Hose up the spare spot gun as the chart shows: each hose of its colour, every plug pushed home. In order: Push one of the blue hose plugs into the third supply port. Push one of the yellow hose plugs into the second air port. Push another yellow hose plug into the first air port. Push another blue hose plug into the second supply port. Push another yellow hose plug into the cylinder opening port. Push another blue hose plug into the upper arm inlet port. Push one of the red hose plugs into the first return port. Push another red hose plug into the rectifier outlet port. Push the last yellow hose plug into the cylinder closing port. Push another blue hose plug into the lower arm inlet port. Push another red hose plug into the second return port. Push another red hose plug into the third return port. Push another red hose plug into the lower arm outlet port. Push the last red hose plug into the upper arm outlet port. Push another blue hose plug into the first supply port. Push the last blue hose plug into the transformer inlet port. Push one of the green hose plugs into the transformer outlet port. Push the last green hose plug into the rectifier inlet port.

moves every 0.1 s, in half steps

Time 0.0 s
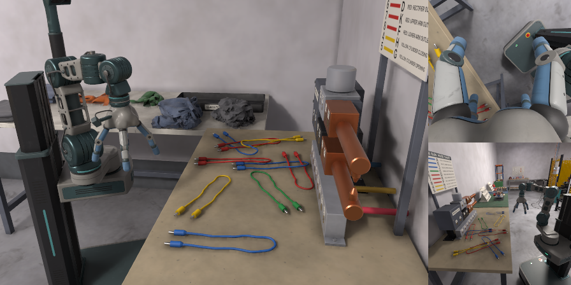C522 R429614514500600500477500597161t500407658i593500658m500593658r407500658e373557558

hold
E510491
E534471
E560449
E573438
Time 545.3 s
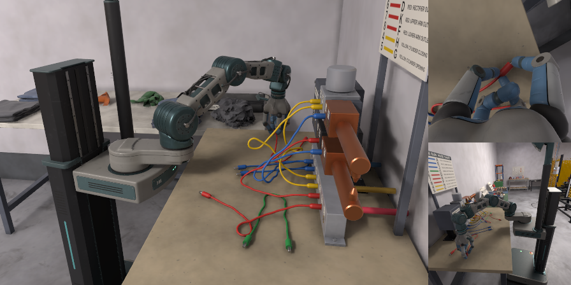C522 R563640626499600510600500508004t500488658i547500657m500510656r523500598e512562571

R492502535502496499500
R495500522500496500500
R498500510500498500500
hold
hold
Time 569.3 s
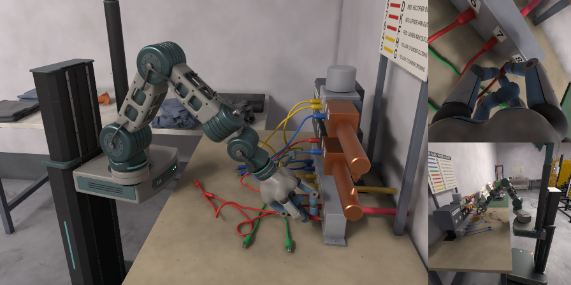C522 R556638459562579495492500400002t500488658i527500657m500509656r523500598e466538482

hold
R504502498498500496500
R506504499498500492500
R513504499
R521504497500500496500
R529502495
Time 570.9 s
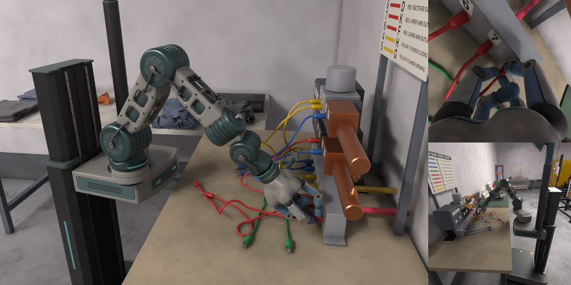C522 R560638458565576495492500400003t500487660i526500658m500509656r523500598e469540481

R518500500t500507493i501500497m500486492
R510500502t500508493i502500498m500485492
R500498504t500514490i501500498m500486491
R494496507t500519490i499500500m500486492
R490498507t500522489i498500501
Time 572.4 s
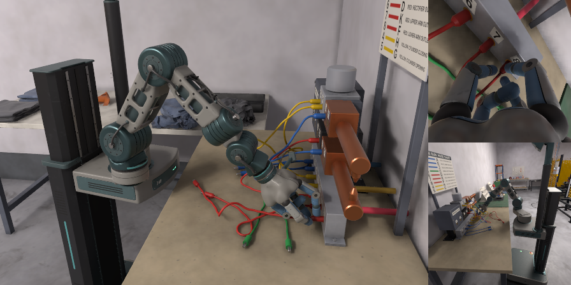C522 R558638458565575494492500400015t500481659i527500657m500514656r523500598e467539481

R502502504t500496500i502500500m500507500
Rt500500501i499500501m500505501
Rt500503499i498500501m500503501
Rt500503499
hold
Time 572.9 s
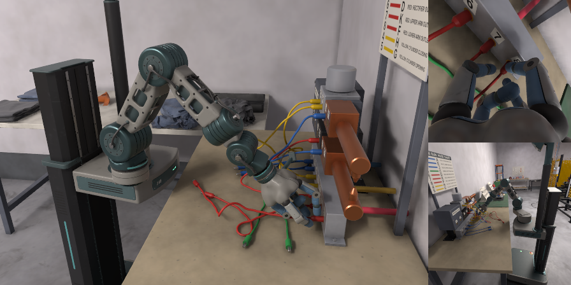C522 R558638459565576494492500400026t500477658i529500657m500522657r523500598e467539481

Ri499500500
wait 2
R491490500
R481480502
R464466503
R449456504
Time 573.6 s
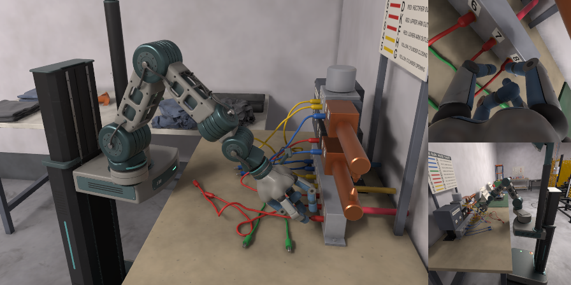C522 R554634459565576494492500400025t500477658i528500657m500522657r523500598e462537483

R434450504
R426450508
R424454511500496504500
R424460513501490511500
R433470522500478524500e444492513
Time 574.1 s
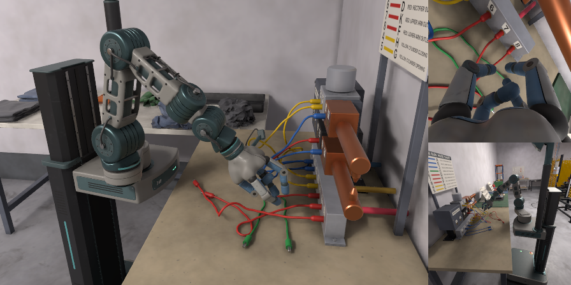C522 R535622462563577496494499400025t500478658i528500657m500522657r523500598e441530489

R443480533499464540500
R450492545494448554500
R454500557488436559500
R451504565481428555500
R446506574478422548500
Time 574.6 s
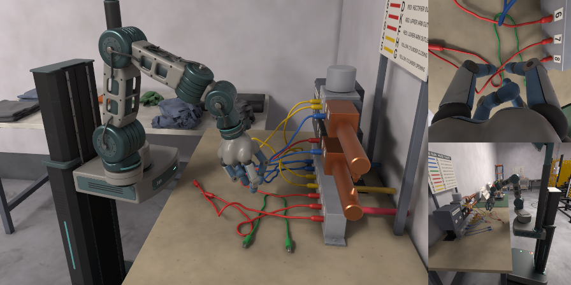C522 R519621475523597508542498409025t500478658i528500657m500522657r523500598e442529492

R440508581480416533500
R435510583483412521500
R427510585490408511500
R426510587496406506500
R425514586499404503500
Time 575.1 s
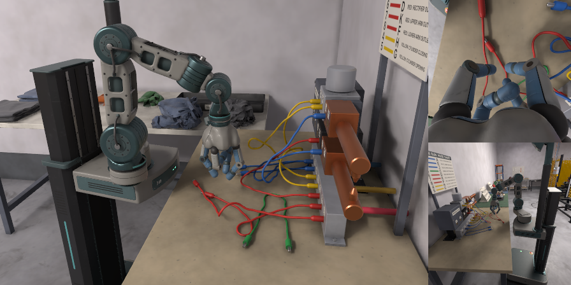C522 R503623494502600503592499461025t500478658i528500657m500522657r523500598e434528497

R427518585501406502500
R434526577501416502500
R446536565501430502500
R463544544501452502500e507496501
R478544524501474502500e518494511
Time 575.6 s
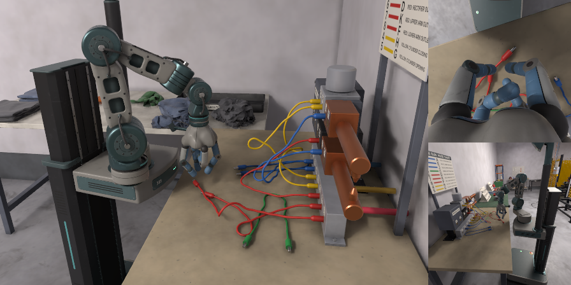C522 R486631514499600502593500536025t500478658i528500657m500522657r523500598e427528496

R487536510503490501500
R500524504
R502512499
hold
R500500500500500500500
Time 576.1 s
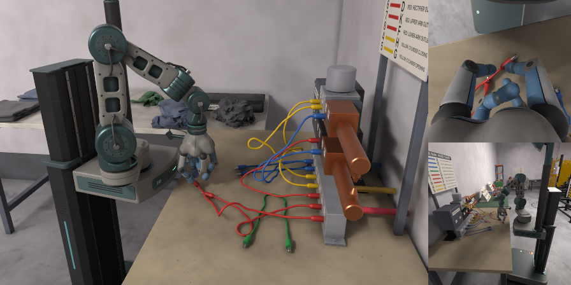C522 R484637516499600503591500541025t500478658i528500657m500522657r523500598e430528497

hold
hold
Rt500505500i510500500m500496500
hold
Rt500504500i510500500
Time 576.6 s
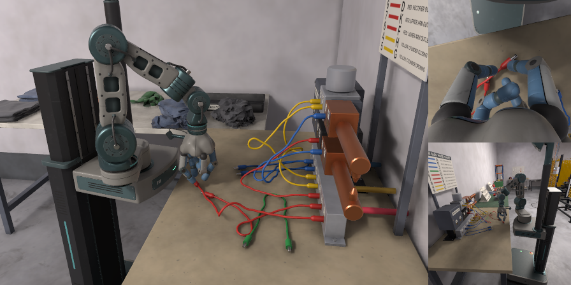C522 R484637516499600503591500541018t500482658i536500657m500519657r523500598e430528497

Ri511500500
hold
hold
hold
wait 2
R499506503
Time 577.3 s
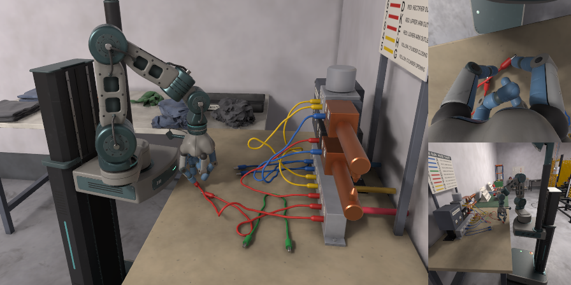C522 R484637516499600503591500541017t500482658i545500657m500518657r523500598e430528497

R500510504500502500500
R500516504
R500520504500504500500e511504510
R500520504e511506510
R499518503e510504507
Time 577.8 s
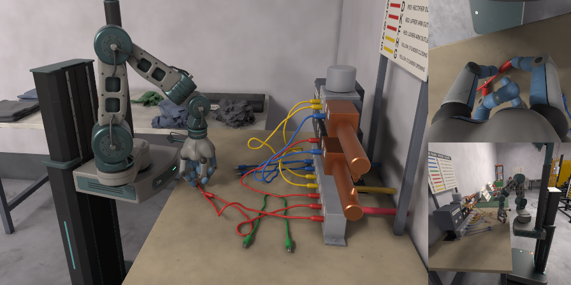C522 R484641517498600503592500539017t500482658i545500657m500518657r523500598e433529499

R501512502
R500508500
hold
R499504498500500500500i500500501
hold
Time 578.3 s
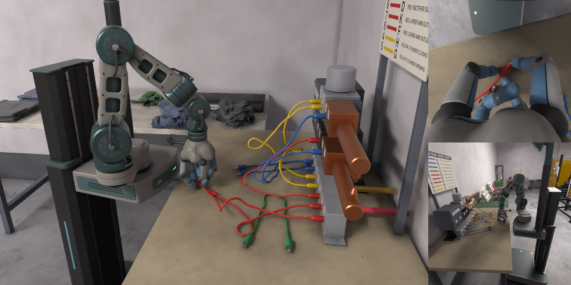C522 R484643517498600504592500539017t500482658i545500657m500518657r523500598e434529499

Ri500500502
Ri501500502
hold
hold
Rt500506500i503500501m500494500
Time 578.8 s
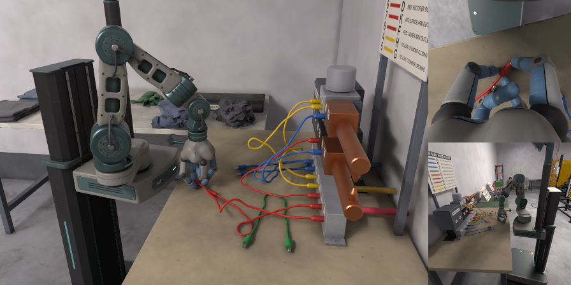C522 R484642517498600504592500539017t500482658i545500658m500518657r523500598e434529499

Rt500508500i503500500m500490498
Ri504500500m500489497
Ri502500499m500488495
R500502500t500506498i500500498m500487494
Rt500508497i498500498
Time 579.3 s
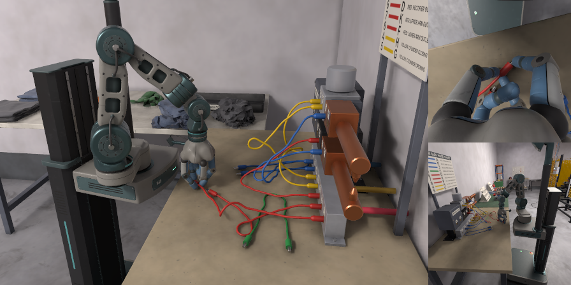C522 R484643517498600504592500539005t500487659i547500657m500511657r523500598e434529499

Rt500512495i496500499
Rt500514494i494500500m500488494
Rt500515492i492500501
Rt500516491i491500502
hold
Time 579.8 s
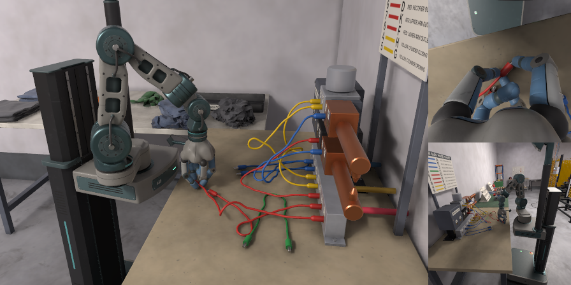C522 R484643517499600504592500539004t500490659i547500658m500512658r523500598e434529499

hold
Rt500501498i498500497
Ri500500497
Rt500502496i502500497
Rt500506495i498500497
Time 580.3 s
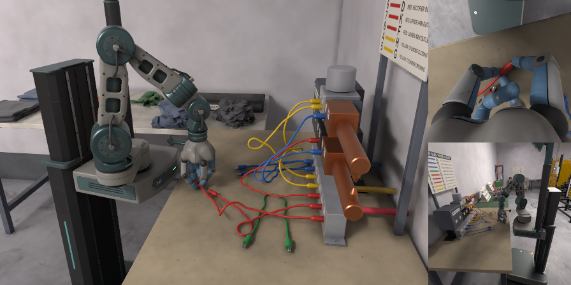C522 R484643517499600504592500539005t500486658i548500656m500510657r523500598e434529499

Rt500510495i496500499
R500500500501500502500t500514495i494500500
R502500499509500505500
R503500496519500509500
R501500493538500515500t500504499i496500502
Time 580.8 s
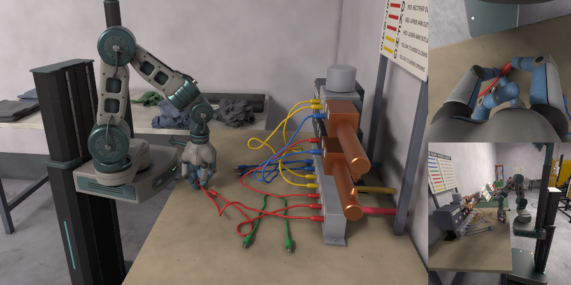C522 R484643517493599514592501539004t500489658i544500656m500511657r523500598e436530499

R503500492552500522500t500506498
R505500491560500525500t500507497i499500503
R506502489559500523500t500510495i500500502
R502502490546502518500t500511493i501500500
R500502496530500512500t500513491i502500498
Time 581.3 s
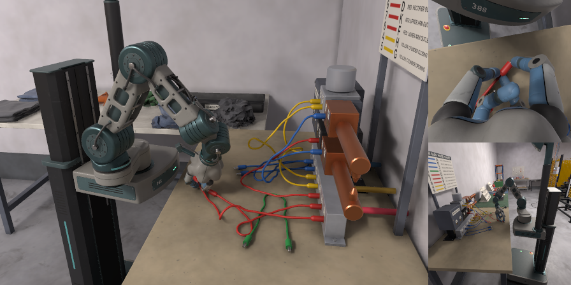C522 R485643516476580556592500539003t500489658i545500659m500511657r523500598e454538484

R500500500516500506500
hold
hold
hold
hold
Rt500502500i499500500
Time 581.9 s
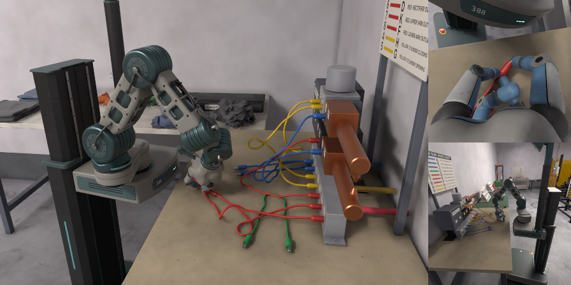C522 R485642516475577559592500539003t500488658i546500657m500510657r523500598e458540481

Rt500504500i492500502
Rt500506499
Rt500509497i491500501
Rt500511496i489500500
Rt500513493i489500499
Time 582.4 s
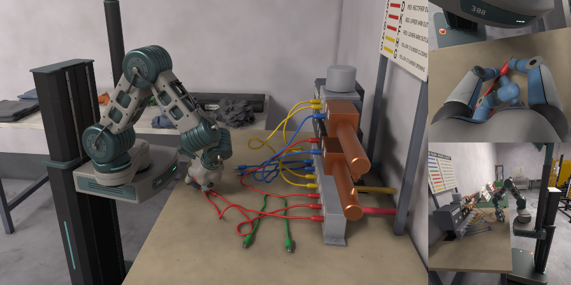C522 R485642516475577559592500539003t500489659i536500659m500511658r523500598e458540481

Rt500514491i489500499
hold
Rt500501497i488500497
Rt500503497i487500497
Rt500504496i486500496
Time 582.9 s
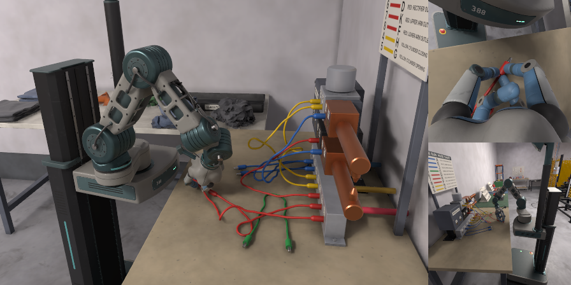C522 R485642516475577559592500539004t500487658i524500658m500509657r523500598e458540481

Rt500508496i487500496
Rt500511495
Rt500515495i492500496
hold
hold
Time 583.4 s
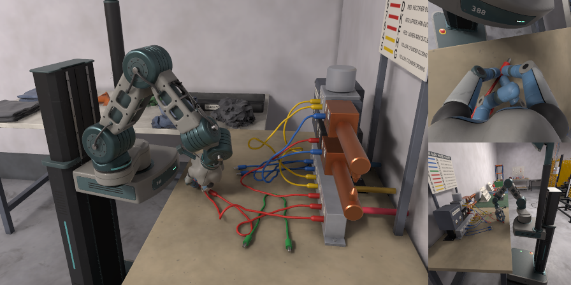C522 R485642516475577559592500539003t500490659i519500656m500512658r523500598e458540481

hold
hold
hold
R500492500
R500482500
R501466497500504500500
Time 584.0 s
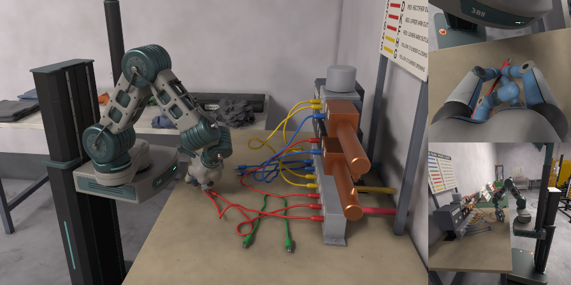C522 R485641516475577559592500539003t500490659i519500656m500512658r523500598e457540482

R503452492497510499500
R505444482495522498500
R510442473490534498500
R515444460487550500500
R518446454484560499500
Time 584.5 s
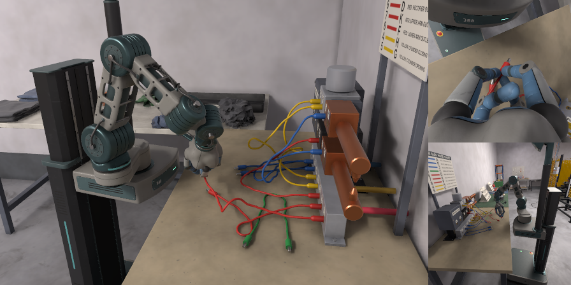C522 R487627510491581557599501514003t500490659i519500656m500512658r523500598e442533485

R519448451482564499500
R522448452483564501500
R528450452485564505500
R533452452486564504500
R542456454489562505500e472496515
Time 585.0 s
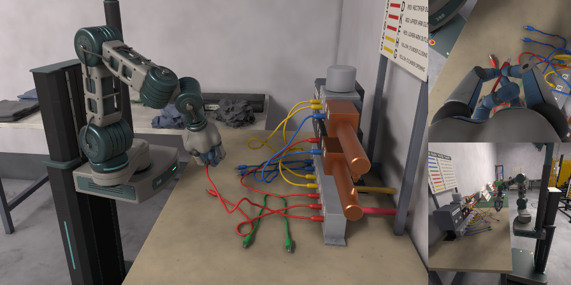C522 R495613496520589541590500456003t500490659i519500656m500512658r523500598e425528494

R551462454493560503500
R560466454498558501500
R567468455500556500500
R569470459499556498500
R570472461500556496500
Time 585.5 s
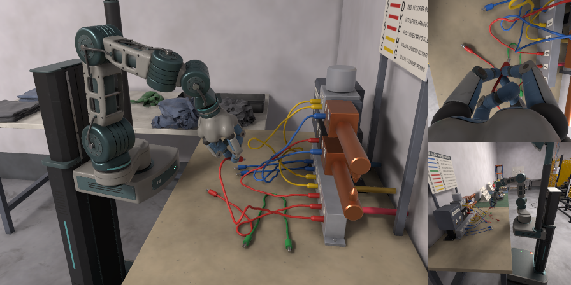C522 R511604484535591523554501416003t500490659i519500656m500512658r523500598e426528494

R574478470503556488500
R580486478506556480500
R586494491506556471500
R589502501504554465500
R587506506501548464500
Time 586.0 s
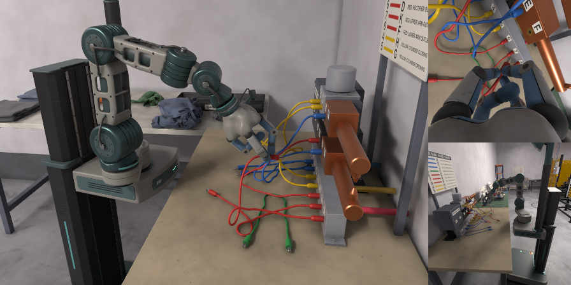C522 R531601478556582507511501401003t500490659i519500656m500512658r523500598e430528496

R581510509498542468500
R571516515496530478500
R561518522496516486500
R548520526497506493500
R535518528
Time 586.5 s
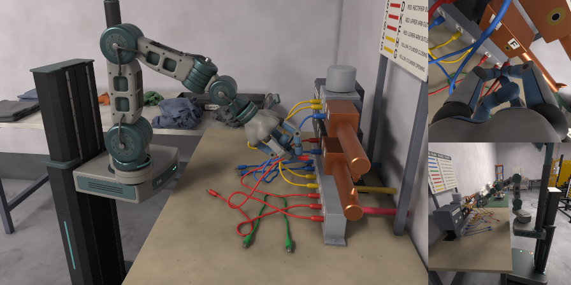C522 R552604482572569488483501401003t500490659i519500656m500512658r523500598e441528498

R520512524497500499500
R510506517
hold
R502502504
hold
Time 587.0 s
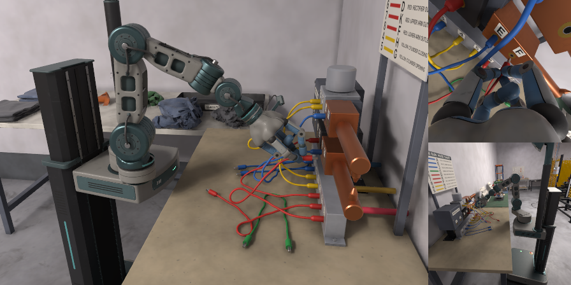C522 R555606486572568487483500401003t500490659i519500656m500512658r523500598e445528499

hold
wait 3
R504498500500502500500
R507496501501502497500
R510496502500502496500
R510496502498504496500
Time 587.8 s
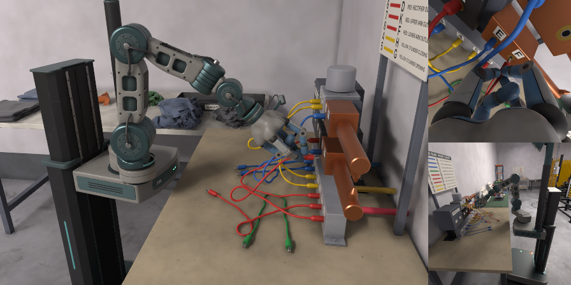C522 R557605486573567487482500402003t500490659i519500656m500512658r523500598e445528499

R507498501
hold
hold
hold
hold
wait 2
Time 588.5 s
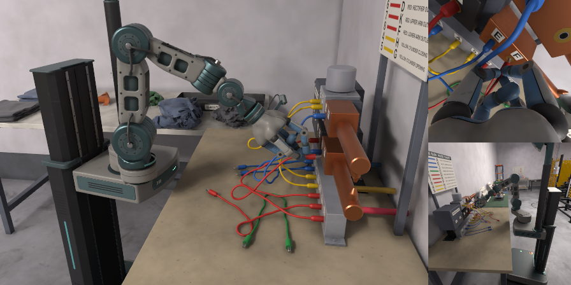C522 R558605486573566485480500402003t500490659i519500656m500512658r523500598e446528499

R504504498
R507510497
R508512494
R506508495
R505506496
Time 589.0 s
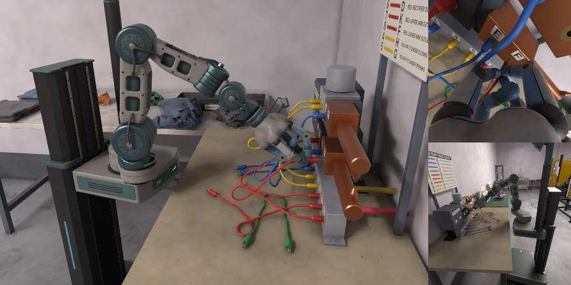C522 R559607485573567485480500402003t500490659i519500656m500512658r523500598e449529499

R505504497
R506500499
R506498499
hold
hold
hold
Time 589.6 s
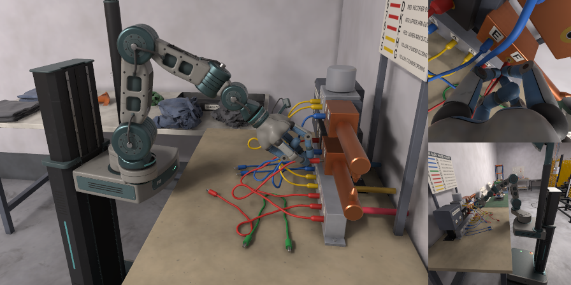C522 R560607484573567485481500402003t500490659i519500656m500512658r523500598e450529499

R505498502502502504500
R510496502502504508500
R518496501
R525498497
R529500495t500501497i509500503
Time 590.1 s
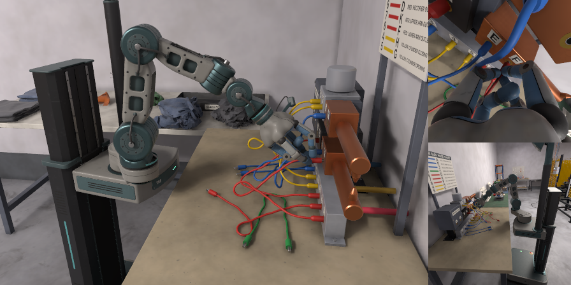C522 R562607484570570484479500402003t500490659i518500655m500512658r523500598e453529499

R530498497500500500500t500501496i515500505
R533500496t500502495i518500505
R534498497t500505495i517500504
Rt500509496i501500500
Rt500513497i492500498
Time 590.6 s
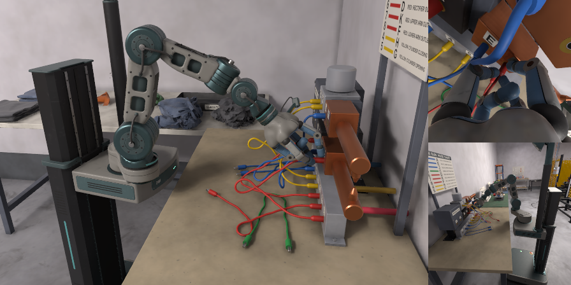C522 R564607483569571484478499402004t500486656i532500659m500509655r523500598e456529499

Rt500505501i491500498
R525496502t500507501i491500498
Rt500508500
Rt500510499
R524500500t500510497
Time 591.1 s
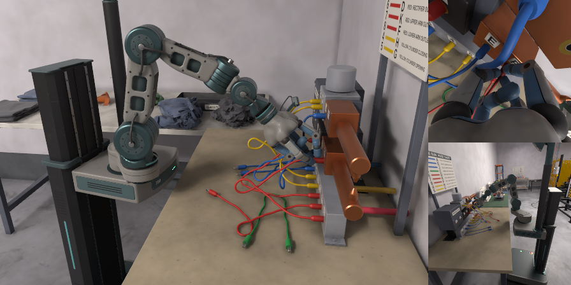C522 R564607484569571485479499402004t500491660i523500657m500513658r523500598e455529500

R521500497t500509494
R514500498
R504500500
R497498499
R494500501t500500497
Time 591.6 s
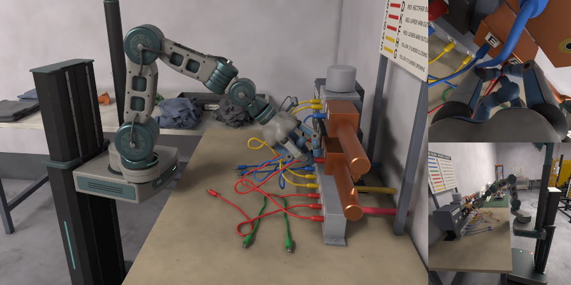C522 R564607484570570484479499402004t500490659i523500657m500513658r523500598e454529500

R494500501t500500496
Rt500500495
R495498503t500505495
Rt500508496
R495498504t500506499m500489495
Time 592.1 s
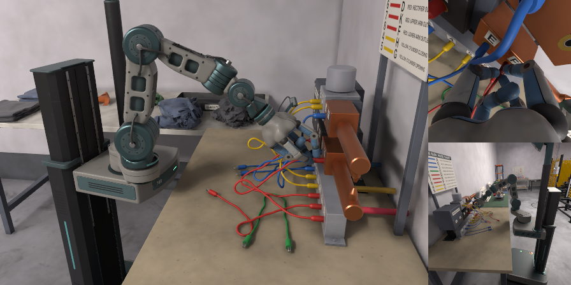C522 R563607484570569484479499402004t500487656i523500657m500510657r523500598e453529499

Rt500493501i506500500m500506500
R495500504t500485501i509500500m500508500
Ri506500500
Rt500493501i502500500m500508500
Rt500501500m500507500
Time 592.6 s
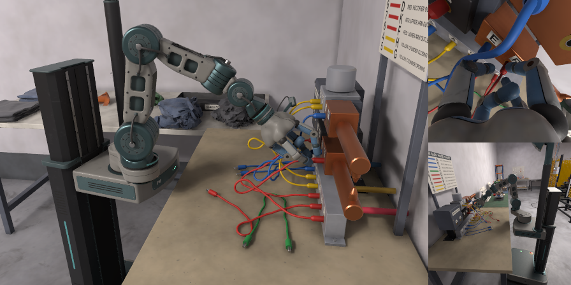C522 R563607485570569484479499402026t500474658i529500657m500519657r523500598e453529500

Rt500504500m500505500
hold
hold
hold
hold
R492492502
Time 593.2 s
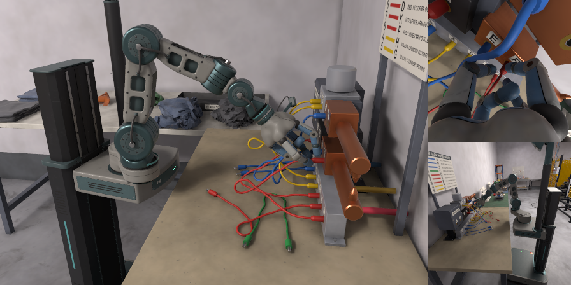C522 R562607485570569484479499402026t500478657i529500657m500523657r523500598e453529500

R483482501
R466472498
R453464493
R440466484e426498488
R430474477
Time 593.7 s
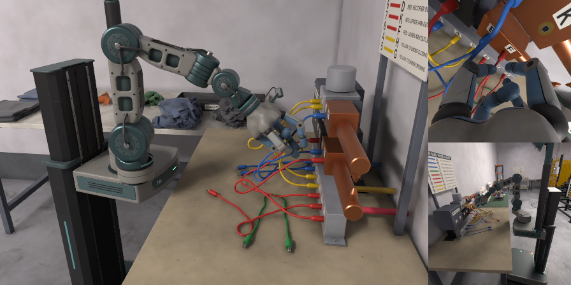C522 R551599482570569484479499402026t500478657i529500657m500523657r523500598e440528499

R422486479
R420498489
R416506499
R412512506
R413514507
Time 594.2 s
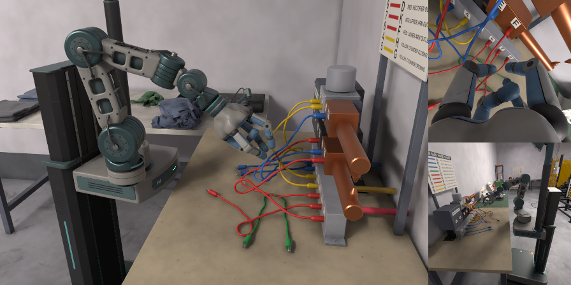C522 R528599481571569484479499402026t500478657i529500657m500523657r523500598e417530498

R418516509503496505500e424506498
R432516510503486516500e452494505
R445516510505472529500
R467516511503458545500
R485518511499446555500
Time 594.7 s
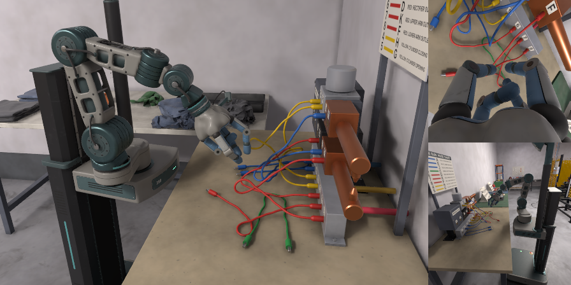C522 R514603484558582497497499400026t500478657i528500657m500523657r523500598e409529500

R494520511494436558500
R496524515489430556500
R493526519483424548500
R492528521480420538500
R489530525481418526500
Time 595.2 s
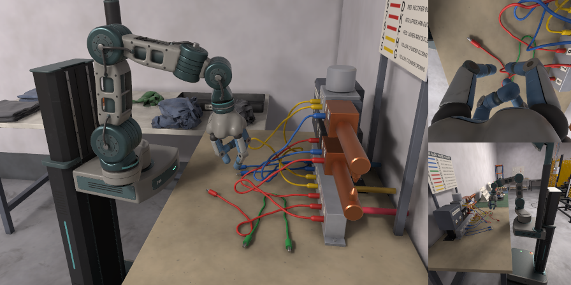C522 R510611489510599507565499424026t500478657i528500657m500523657r523500598e433528495

R488532526484414518500
R483532525489412510500
R483534525495410503500
R481534526498410501500
R482532524500410500500
